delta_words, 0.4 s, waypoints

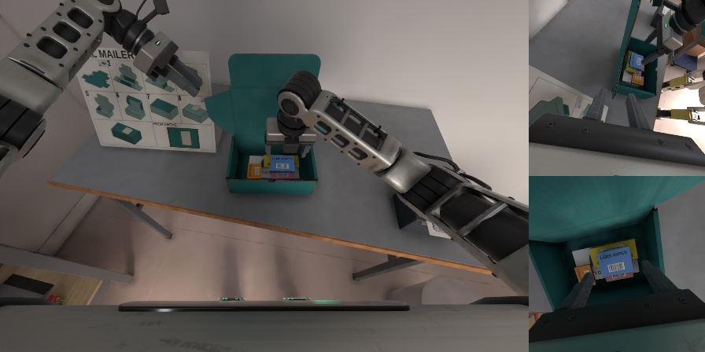R 60 407 354, 0 98 21, 100 1 -1, 86. L -177 281 464, 67 74 -6, -1 -7 -100, 35. Base. Head 0 56. Camera 521, 0 83 56, 100 0 0

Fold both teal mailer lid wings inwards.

R right 40 up 39 near 1 tipaway 2 ccw 11 close 16 L right 0 B500500500
